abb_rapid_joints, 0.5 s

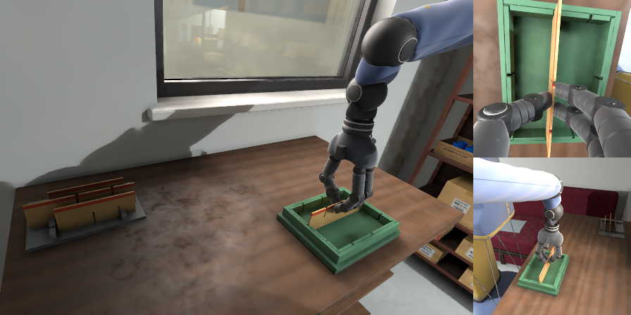R joints 120 48 -122 134 -71 14 -6, 528 -251 81, -10 0 -99, -99 3 10, 0, tips 0 -9 175, 15 9 177, -15 9 177. Torso joints 629. Camera 264 282 447, 70 -54 -46, -56 -82 11
MoveAbsJ [119.8,48.3,-121.5,134.3,-71.4,13.6,-6.2], vmax, fine, tool0;
g_MoveTo 0.0;
Set_thumb [0.0,-9.2,175.1];
Set_index [15.2,9.3,177.3];
Set_middle [-15.2,9.2,177.4];
Set_torso [629.1];

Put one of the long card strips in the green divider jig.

MoveAbsJ [119.3,48.2,-121.6,134.3,-71.3,13.0,-6.2], vmax, fine, tool0;
Set_thumb [0.0,-7.9,174.4];
Set_index [15.2,7.8,176.8];
Set_middle [-15.2,7.7,176.9];
